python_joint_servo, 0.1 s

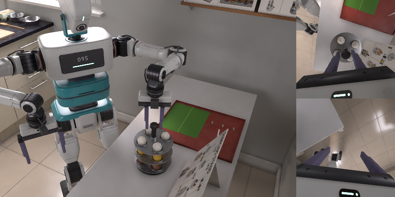R joints 111 56 -115 116 -82 79 -124, 409 -251 938, 0 0 -100, 1 -100 0, 128. L joints 93 36 -80 88 -88 102 -156, 507 191 1011, 0 0 -100, 47 88 0, 47. Torso joints 366. Base. Camera 1292 -236 1758, -74 37 -56, 44 90 2
right.servo_j([1.943, 0.970, -2.000, 2.017, -1.430, 1.378, -2.162])
right.gripper.move(0.128)
left.servo_j([1.625, 0.635, -1.401, 1.535, -1.535, 1.779, -2.728])
left.gripper.move(0.047)
torso.move(0.366)
base.move(0.000, 0.000, 0.000)

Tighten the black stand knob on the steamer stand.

left.servo_j([1.626, 0.635, -1.401, 1.534, -1.536, 1.779, -2.725])
